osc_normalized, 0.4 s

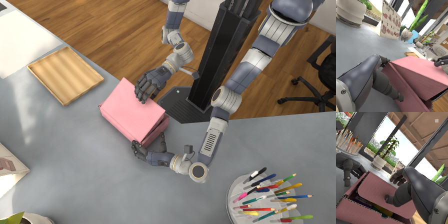R 475 -15 892, 63 -1 -78, 78 -1 63, 44, tips 15 18 124, 21 76 126, 4 77 125, -13 77 122, -28 79 109. L 565 80 804, -42 -84 -34, -90 44 0, 96, tips 15 13 123, 21 -103 125, 4 -106 125, -12 -107 122, -28 -104 102. Base. Camera 808 282 1554, -45 -26 -86, -65 75 11

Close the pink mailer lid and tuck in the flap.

[0.000, 0.001, -0.004, 0.000, 0.000, 0.000, 0.09, 0.002, -0.011, 0.002, 0.000, 0.000, 0.000, 0.000, 0.000, 0.000, 0.000, 0.000, 0.000, 0.000, 0.000, 0.000, 0.000, 0.000, 0.000, 0.000, 0.000, 0.000, -1.00, 0.000, 0.000, 0.000, 0.002, -0.013, -0.004, 0.000, 0.000, 0.000, 0.000, 0.000, 0.000, 0.000, 0.000, 0.000, 0.000, 0.000, 0.000]
